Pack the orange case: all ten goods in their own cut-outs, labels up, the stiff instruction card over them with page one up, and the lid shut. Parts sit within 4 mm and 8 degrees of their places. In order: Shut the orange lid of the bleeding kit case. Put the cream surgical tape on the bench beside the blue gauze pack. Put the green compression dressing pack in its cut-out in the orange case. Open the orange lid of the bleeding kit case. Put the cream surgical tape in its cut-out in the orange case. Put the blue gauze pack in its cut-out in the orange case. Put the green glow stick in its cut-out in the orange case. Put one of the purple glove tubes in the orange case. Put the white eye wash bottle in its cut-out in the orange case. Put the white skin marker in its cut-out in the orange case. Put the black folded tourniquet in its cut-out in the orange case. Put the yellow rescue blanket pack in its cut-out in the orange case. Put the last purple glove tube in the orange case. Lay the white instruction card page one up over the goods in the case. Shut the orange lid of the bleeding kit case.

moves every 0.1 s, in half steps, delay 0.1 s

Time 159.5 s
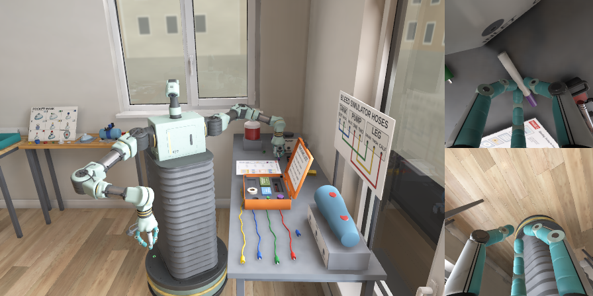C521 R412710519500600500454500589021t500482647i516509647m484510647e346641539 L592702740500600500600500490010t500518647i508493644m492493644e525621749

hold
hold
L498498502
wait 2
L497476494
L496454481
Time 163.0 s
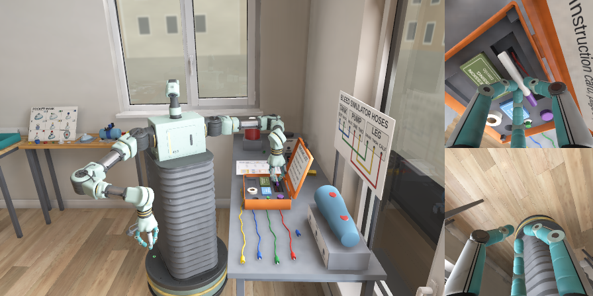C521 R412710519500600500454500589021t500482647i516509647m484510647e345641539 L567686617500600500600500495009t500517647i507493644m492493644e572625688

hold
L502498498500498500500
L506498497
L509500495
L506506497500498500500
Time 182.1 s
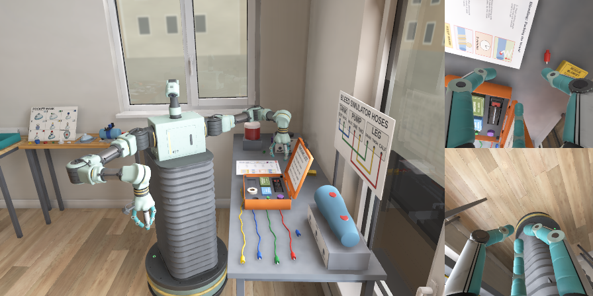C521 R412685519500600500454500589021t500482647i516509647m484510647e344628537 L590674670499600500568501574086t500551646i544474647m456475646e551622729

R498498500 L614524511500452498500
L617522499500452498500
L616522489500452498500
L612520484502452498500
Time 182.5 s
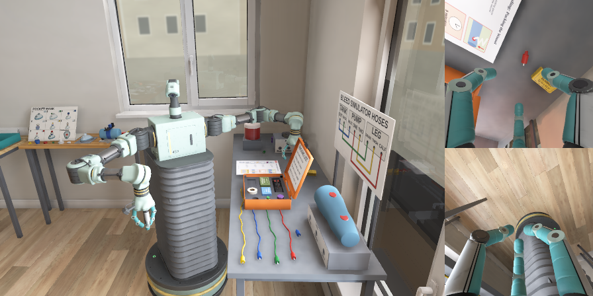C521 R412685519500600500454500589021t500482647i516509647m484510647e344628537 L608678670499600499548501588086t500551646i544474647m456475646e558622720

L606518484502456498500
L588514486500462498500
L568512489500470496500
L541506493
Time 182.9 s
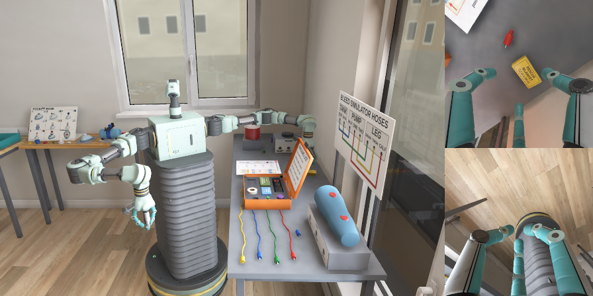C521 R412685519500600500454500589021t500482647i516509647m484510647e344628538 L625681668499600500525500597086t500551646i544474647m456475646e565622707

hold
L504498498500498498500
hold
hold
hold
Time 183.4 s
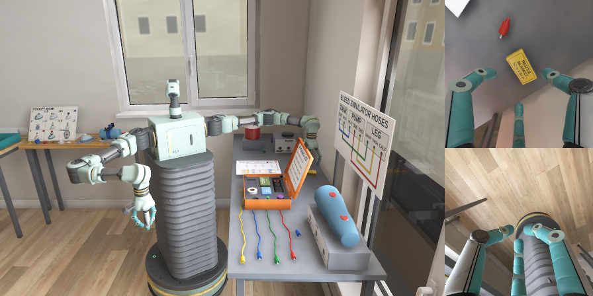C521 R412685519500600500454500589021t500482647i516509647m484510647e344628538 L626682668500600500523500597086t500551646i544474647m456475646e566622705

hold
hold
R496500500
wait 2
L498520500
L498546498
L498572500
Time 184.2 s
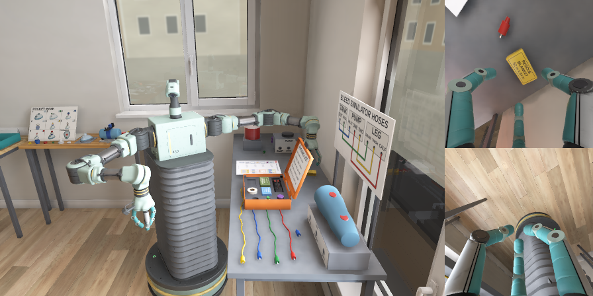C521 R412685519500600500454500589021t500482647i516509647m484510647e344628538 L627686667500600500523500597086t500551646i544474647m456475646e566622704

L498582500
L500576502
L500562502
L498538502
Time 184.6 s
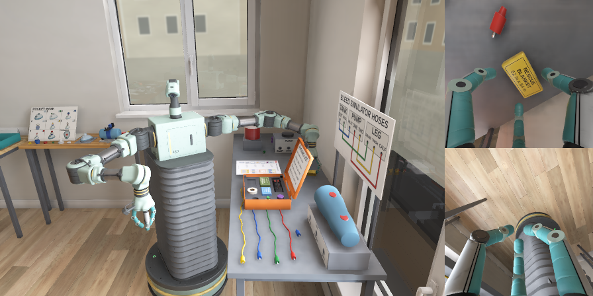C521 R412685519500600500454500589021t500482647i516509647m484510647e344628538 L627699667500600500523500597086t500551646i544474647m456475646e567624702

hold
hold
hold
hold
Lt500495500i496503500m505502500
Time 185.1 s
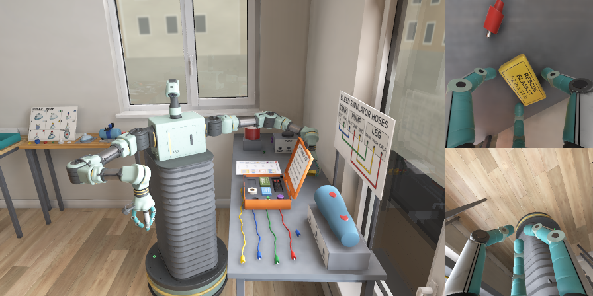C521 R412685519500600500454500589021t500482647i516509647m484510647e344628538 L627701667500600500523500597086t500551646i544474647m456475646e567624702

hold
Lt500495500m505502500
Lt500495500i496502500m504503500
Lt500495500i496502500m504503500
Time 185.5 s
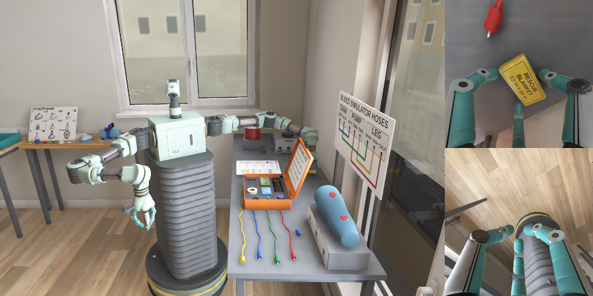C521 R412685519500600500454500589021t500482647i516509647m484510647e344628538 L627701667500600500523500597075t500546646i540477647m461477646e567624702

Lt500495500i496502500m504503500
Lt500495500i496503500m504502500
Lt500495500i495503500m504502500
Lt500495500m504502500
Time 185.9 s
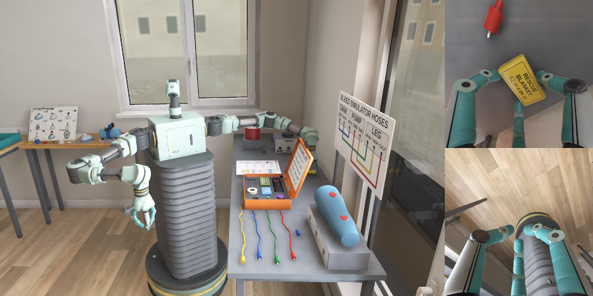C521 R412685519500600500454500589021t500482647i516509647m484510647e344628538 L627701667500600500523500597065t500540646i536480647m465480646e567624702

Lt500501500i495503500m501501500
Lt500497499i496502499m503503499
Lt500493498i493505498m507505498
Lt500491498i493505498m508506498
Lt500490498i494506498m508505498
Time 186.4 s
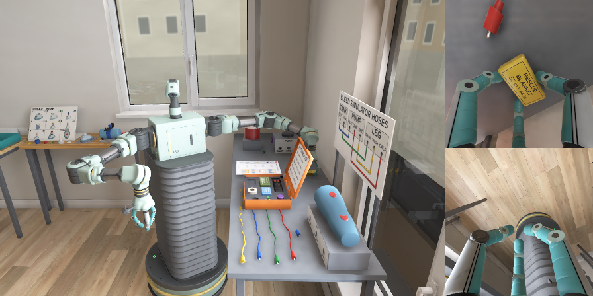C521 R412685519500600500454500589021t500482647i516509647m484510647e344628538 L627701667500600500523500597059t500539646i531481646m469481646e567624702

Lm505505499
Li495507498m503505499
L496492502t500492498m503506499
L488472503500502500500
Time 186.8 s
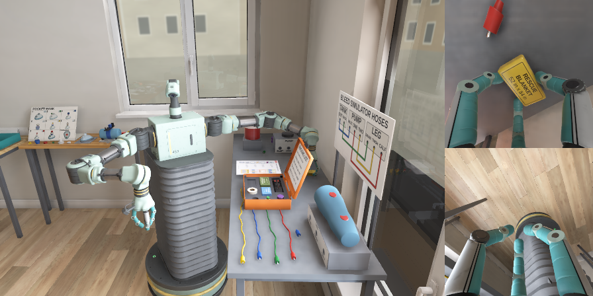C521 R412685519500600500454500589021t500482647i516509647m484510647e344628538 L627701667500600500523500597057t500539646i530481646m471481646e567624702

L473452503500506500500i496508498m503506499
L441438507500518500500
Re502500500 L408436510500528500500e461492580
L384440515500538500500i497507499m502506500e449496593
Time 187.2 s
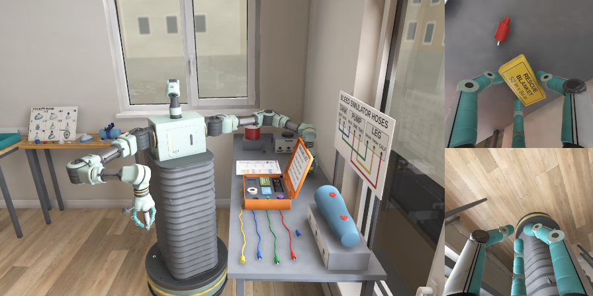C521 R412685519500600500454500589021t500482647i516509647m484510647e344628538 L617691668501600500533500594057t500540646i531482646m471482646e563622711

L370444514500540500500
L364446511500542502500
R498498500 L363448503500542502500
L364450489500544502500
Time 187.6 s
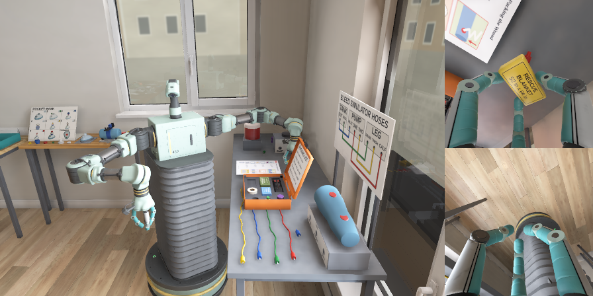C521 R412685519500600500454500589021t500482647i516509647m484510647e344628538 L595683670501600500554500584057t500540646i531482646m471482646e554621725

L368456471500544502500i498507499m501506499e477494528
L375462448500546502500e498498502
L388468425500546502500e523504470
L402474403500546502500
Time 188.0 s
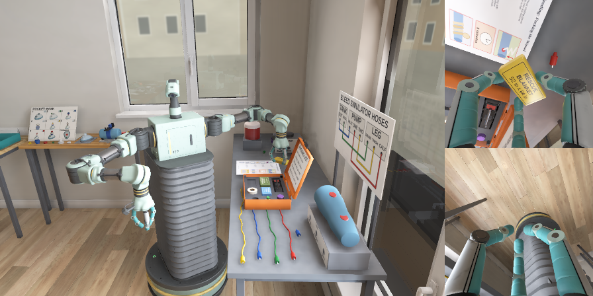C521 R412685519500600500454500589021t500482647i516509647m484510647e344628538 L577678662501600500572499569057t500540646i531482646m470483646e551621728

L416476386500544502500
L429480375500542502500
L438480370500540502500
L444482371500540502500
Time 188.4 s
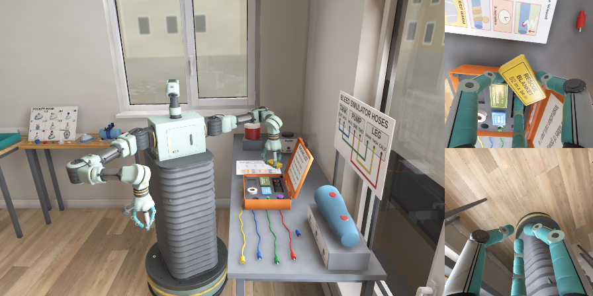C521 R412685519500600500454500589021t500482647i516509647m484510647e344628538 L565674642500600500587500550057t500540646i531482646m470483646e562621712

L448482371500540500500
L447480375500540500500
L449478382498538500500
L455482396498532500500
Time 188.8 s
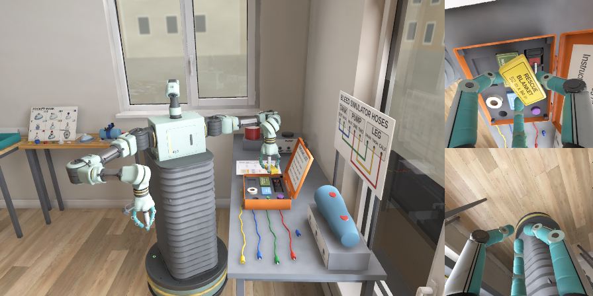C521 R412685519500600500454500589021t500482647i516509647m484510647e344628538 L556671619500600500597500526057t500540646i531482646m470483646e572622689

L463488417498526500500
L476494449
hold
hold
